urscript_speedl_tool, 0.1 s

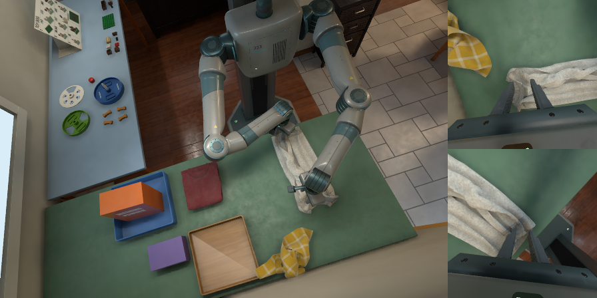R 105 1215 561, 0 100 1, -73 0 69, 32. L 187 1130 221, 0 100 0, -30 0 95, 44. Base. Camera 1244, -15 91 38, 99 16 0

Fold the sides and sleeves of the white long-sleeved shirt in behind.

speedl(in_tool([-0.006, -0.006, -0.002, 0.00, 0.00, 0.00]), a=5) # right
rq_move(202) # right
speedl(in_tool([0.000, 0.000, 0.000, 0.00, 0.00, 0.00]), a=5) # left
rq_move(166) # left
set_base([0.000, 0.000, 0.00])
